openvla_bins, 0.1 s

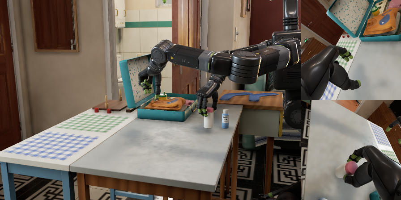R 250 54 1453, 2 98 21, -80 14 -58, 33, tips 15 21 125, 24 70 125, 6 69 125, -10 41 57, -22 41 52. L 8 -28 1399, -3 95 31, 45 29 -84, 67, tips 15 -6 124, 23 -88 126, 6 -88 125, -10 -40 66, -21 -39 59. Base. Camera 460, -2 -98 -22

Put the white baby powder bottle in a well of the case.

127 121 127 128 128 128 48 128 128 128 128 128 128 128 128 128 128 128 128 128 128 128 128 128 128 128 128 128 177 128 128 128 128 128 128 128 128 128 128 128 128 128 128 128 128 128 128
